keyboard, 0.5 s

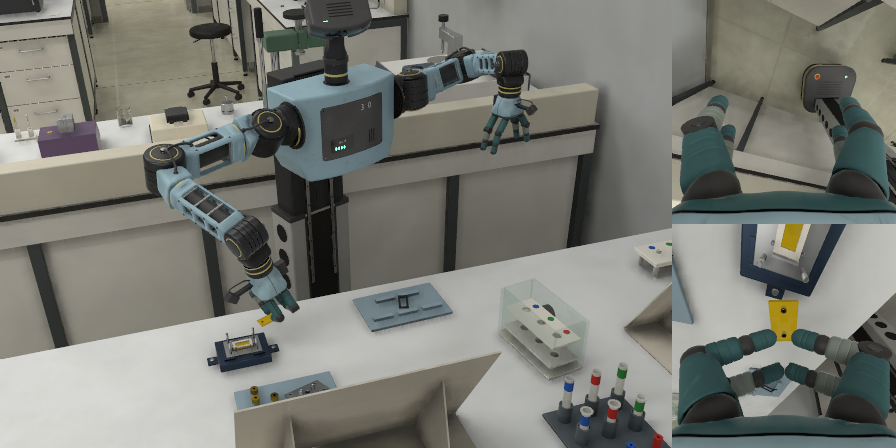R -157 915 1273, 22 96 15, -56 0 83, 12, tips 19 -14 109, 19 14 109, -19 9 105, -19 -8 106. L 438 777 1859, 0 100 0, -81 0 -59, 112, tips 19 66 131, 19 -66 131, -19 -66 131, -19 66 131. Base. Camera 988, -2 48 88, 100 4 0

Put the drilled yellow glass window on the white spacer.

R> a34 f11 s22 e10 x12 thumb 0 -1 1 index 0 1 2 middle 0 1 1 ring 0 -2 1
